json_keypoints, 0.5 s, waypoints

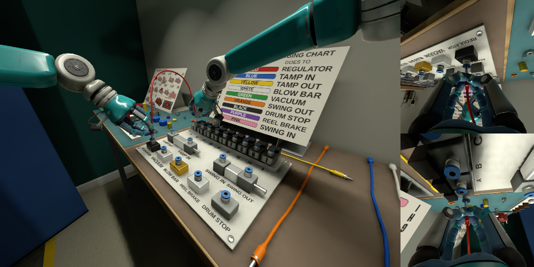R 688 12 89, 54 35 -77, 7 89 45, 5, tips 0 -6 122, 5 0 122, 0 12 122, -14 0 122. L 559 167 78, 19 -61 -77, 51 73 -45, 6, tips 0 5 122, 7 0 123, 0 -15 122, -13 0 122. Base. Head 0 25. Camera 169 0 250, 91 0 -43, 0 -100 0
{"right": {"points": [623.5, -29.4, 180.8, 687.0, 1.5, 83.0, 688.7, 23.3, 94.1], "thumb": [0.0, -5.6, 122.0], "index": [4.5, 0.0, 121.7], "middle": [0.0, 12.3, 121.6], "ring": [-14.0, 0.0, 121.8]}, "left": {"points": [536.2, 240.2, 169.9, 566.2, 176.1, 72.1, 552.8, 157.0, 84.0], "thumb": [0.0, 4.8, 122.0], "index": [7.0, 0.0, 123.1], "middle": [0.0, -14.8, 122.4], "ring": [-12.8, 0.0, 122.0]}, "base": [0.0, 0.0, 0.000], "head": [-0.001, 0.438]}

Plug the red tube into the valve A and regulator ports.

{"right": {"points": [622.8, -29.7, 175.4, 686.4, 3.1, 78.6, 687.9, 20.9, 87.7], "thumb": [0.0, 8.1, 113.2], "index": [-15.2, 0.0, 108.0], "middle": [0.0, -5.6, 109.8], "ring": [5.0, 0.0, 109.8]}, "left": {"points": [536.3, 240.3, 164.2, 564.7, 173.9, 67.9, 554.5, 159.3, 76.9], "thumb": [0.0, -1.2, 118.0], "index": [-6.0, 0.0, 115.1], "middle": [0.0, -3.9, 116.4], "ring": [-2.9, 0.0, 117.0]}, "base": [0.3, 0.0, 0.000]}
